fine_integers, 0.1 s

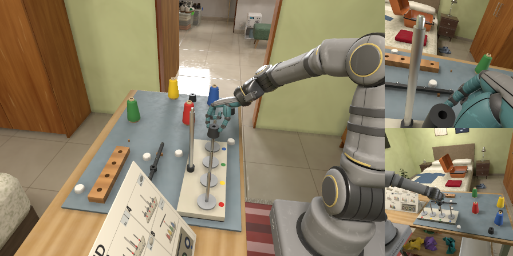R 355 -282 190, 22 42 -88, 89 -45 1, 17, tips 12 18 104, 13 59 106, 5 38 53. Base. Camera 362 376 662, 8 -80 -59, -99 -11 3
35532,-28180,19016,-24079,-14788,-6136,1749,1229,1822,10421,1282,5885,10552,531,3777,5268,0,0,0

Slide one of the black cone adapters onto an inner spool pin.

35551,-28121,16593,-24078,-14782,-6144,249,1295,2886,10212,1402,4821,10324,531,3779,5260,-2,16,0
